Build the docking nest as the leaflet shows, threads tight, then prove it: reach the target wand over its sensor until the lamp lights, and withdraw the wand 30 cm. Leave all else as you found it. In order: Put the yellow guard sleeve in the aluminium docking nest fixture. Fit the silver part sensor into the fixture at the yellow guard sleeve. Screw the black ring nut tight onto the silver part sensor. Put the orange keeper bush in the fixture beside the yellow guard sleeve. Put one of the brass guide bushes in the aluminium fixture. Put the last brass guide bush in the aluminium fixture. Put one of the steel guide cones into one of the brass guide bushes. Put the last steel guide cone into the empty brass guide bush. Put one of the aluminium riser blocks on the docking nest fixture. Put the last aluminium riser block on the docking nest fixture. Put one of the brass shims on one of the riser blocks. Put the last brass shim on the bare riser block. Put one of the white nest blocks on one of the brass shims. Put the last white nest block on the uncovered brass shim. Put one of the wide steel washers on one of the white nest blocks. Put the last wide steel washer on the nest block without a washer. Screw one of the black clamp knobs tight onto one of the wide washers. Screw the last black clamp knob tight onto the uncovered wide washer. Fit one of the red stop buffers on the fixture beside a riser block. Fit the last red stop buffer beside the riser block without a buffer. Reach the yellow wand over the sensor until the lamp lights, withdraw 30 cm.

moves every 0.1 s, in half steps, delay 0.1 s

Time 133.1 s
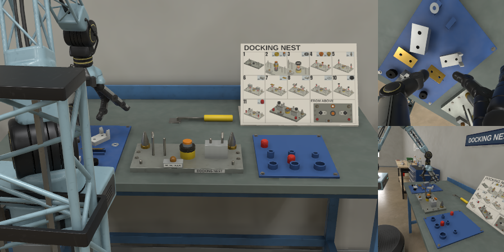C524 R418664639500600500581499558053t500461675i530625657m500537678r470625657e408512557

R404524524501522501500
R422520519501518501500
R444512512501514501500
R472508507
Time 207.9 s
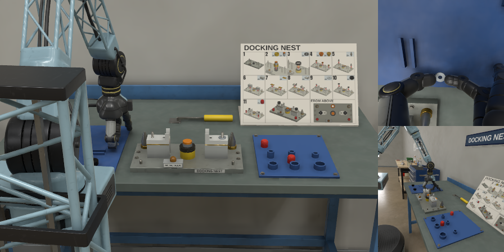C524 R441687638500600501504499600016t500478658i530615665m500517660r470616664e425522576

R501500499i500492505r500492505
R501484499i500492505r500492505
R501466499i500492505r500492505
R504456496i500492505r500492505
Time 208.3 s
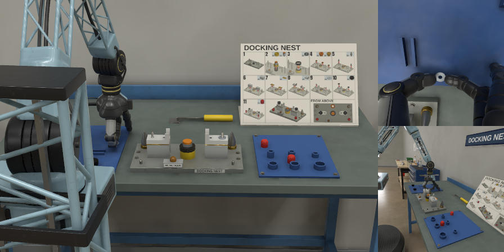C524 R441685638500600502504498600016t500478658i530608669m500517660r470609669e425521574

R512456489i500492505r500492505
R537454474i500492504r500492504
R561452458
R580450446
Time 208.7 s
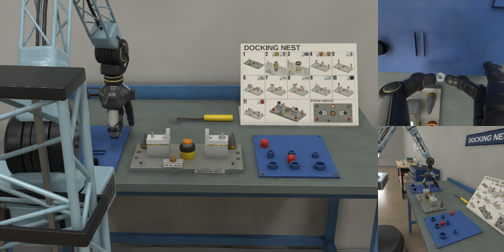C524 R446676635500600501504499600016t500478658i530599675m500517660r470599674e426517567

R587452438i500497501r500496501
R589454440
R583458440
R575468449
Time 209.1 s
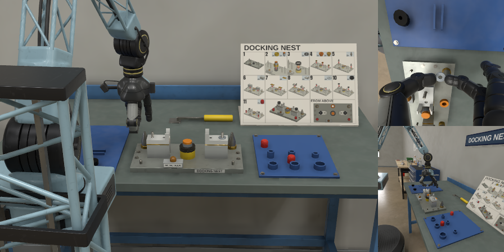C524 R463666623499600501504499600016t500478658i530595676m500517660r470594676e432510555

R561478458
R541494472
R522508485
R508512494
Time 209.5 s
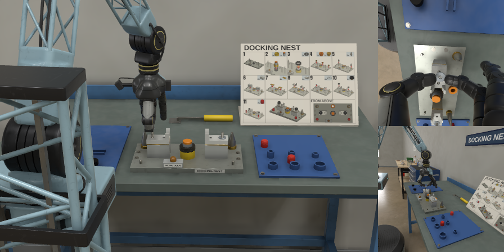C524 R474663615499600501504499600016t500478658i530595676m500517660r470594676e436507548

R501506499499500499500
R500500500499500499500
hold
hold
